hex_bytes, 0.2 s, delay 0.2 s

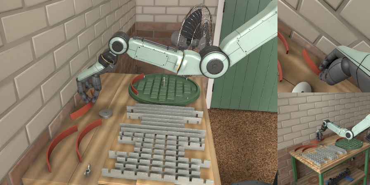R -194 473 896, 0 100 1, -99 0 16, 0, tips 20 46 148, 31 66 150, 8 66 150, -14 49 70. Base. Camera 514, 0 44 90, 100 1 0

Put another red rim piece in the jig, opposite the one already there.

73B67B762800800800FFF8008008008057F47FE80080080080080C7EC800800800
